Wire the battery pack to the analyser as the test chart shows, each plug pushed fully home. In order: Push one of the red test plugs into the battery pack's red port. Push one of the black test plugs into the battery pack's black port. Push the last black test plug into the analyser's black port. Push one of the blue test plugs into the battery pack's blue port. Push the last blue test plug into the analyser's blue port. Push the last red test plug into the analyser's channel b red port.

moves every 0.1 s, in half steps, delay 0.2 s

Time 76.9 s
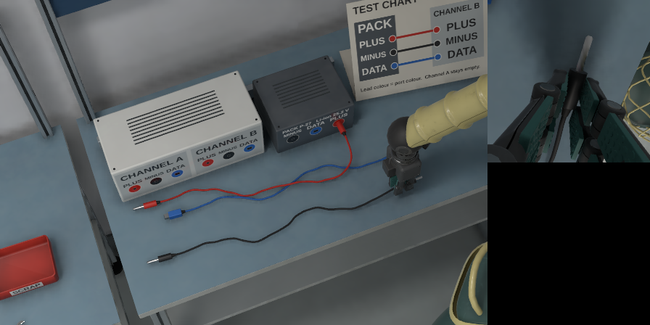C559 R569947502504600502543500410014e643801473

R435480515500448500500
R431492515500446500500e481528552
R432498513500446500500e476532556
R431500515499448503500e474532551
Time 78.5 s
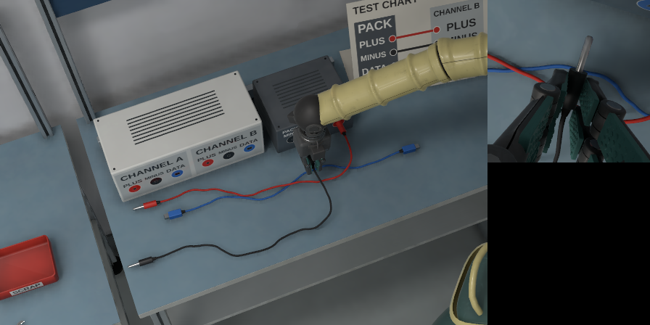C559 R512946518499600504594499534014e618830508

R493502513e496506505
R497498504501500502500
hold
hold
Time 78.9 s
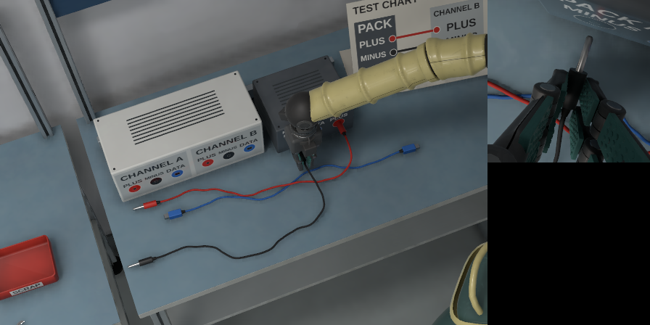C559 R510948522498600505594500534014e616832510

hold
R499498503
R498498508500502500500
R496500509
R496500509
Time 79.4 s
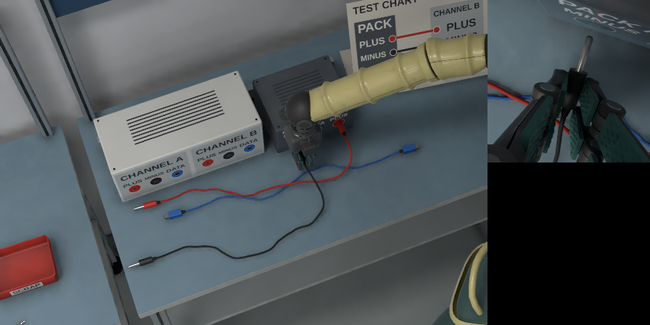C559 R509948522498600505594500533014e615832510

R496498509
R498498508
R498500508
R495500512
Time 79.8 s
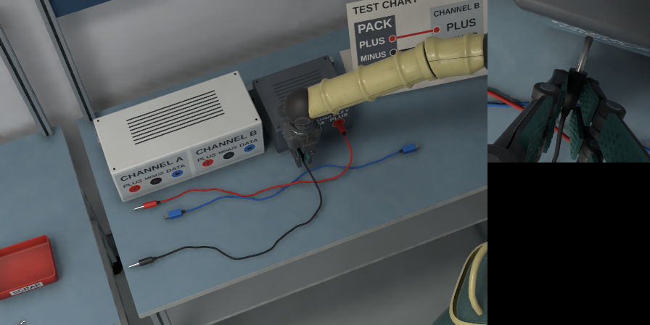C559 R509948524498600504594500533014e615833510

R495498512
R496498509
R496496509
R497496511
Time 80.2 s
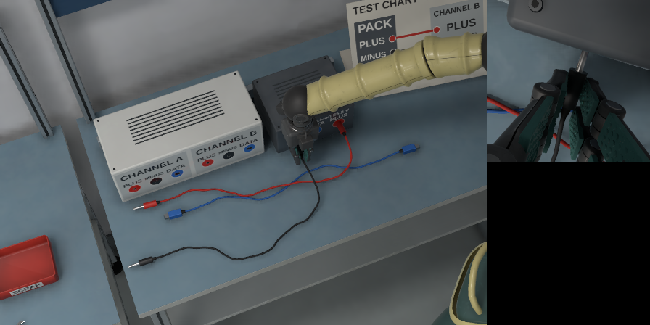C559 R508948526498600504594500533014e614834511

R495498512
R496496509
R496496509
R494498515
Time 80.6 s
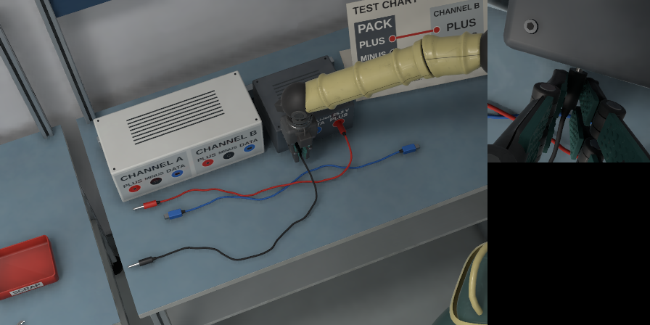C559 R507948528499600504594500533014e614835511

R493498516
R494498515
R494498515
R494498515e500506504
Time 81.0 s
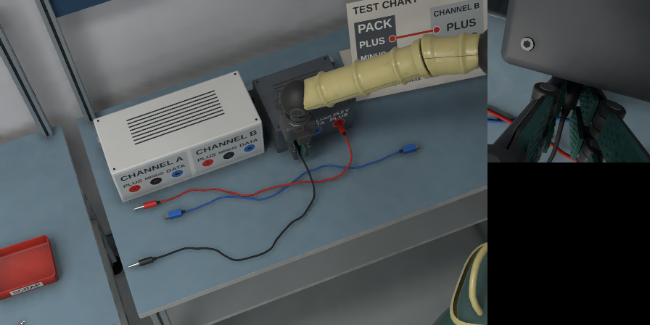C559 R506948530499600504594500533014e613835512

R494498515e500506504
R494498517
R498500501500500500500
R500500500503500501500
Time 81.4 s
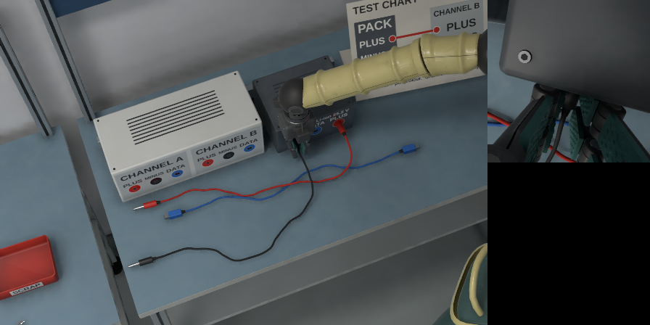C559 R506948531499600503594500533014e613837513

hold
hold
R500498500
hold
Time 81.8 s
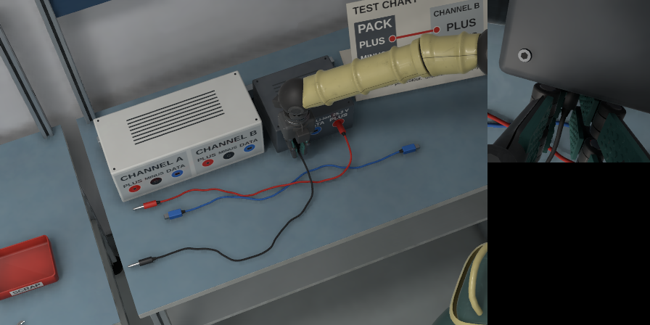C559 R506948531499600504594500534014e613836512

hold
R501496497503500501500
R502496495
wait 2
R501498497500500500500
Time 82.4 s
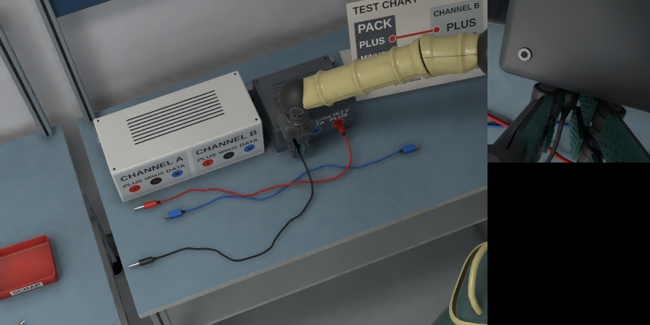C559 R506948531499600505594500534014e613836512

hold
hold
hold
R500498500
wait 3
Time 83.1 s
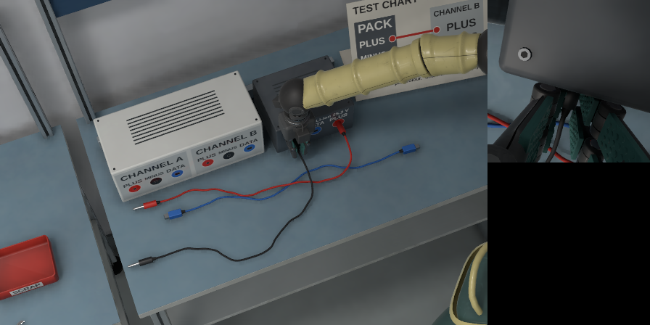C559 R506948531499600504594500534014e613836512

R499500498500500500514
R499500498500500500508
hold
hold
hold
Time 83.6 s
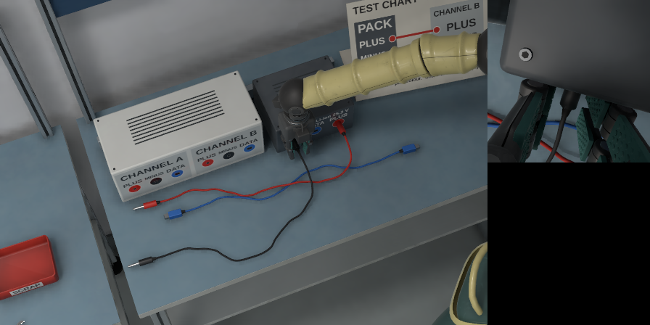C559 R506948531499600504594500534028e613836512

hold
hold
hold
R502496499
